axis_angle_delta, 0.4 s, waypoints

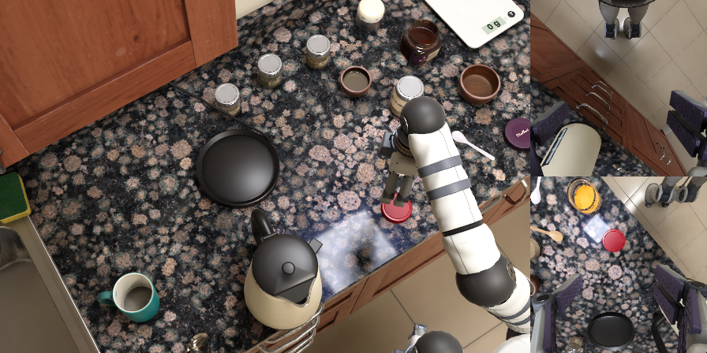R 356 -388 203, 1 0 -100, -1 100 0, 95. L 280 -28 204, 0 0 -100, 0 100 0, 120. Camera 473 174 1434, 9 -38 -92, -97 -23 0

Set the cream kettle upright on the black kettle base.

right position: 4.0 1.6 -0.6; rotation: 0.27 -0.80 0.54 12.2; gripper: 7.4
left position: 0.0 0.0 0.0
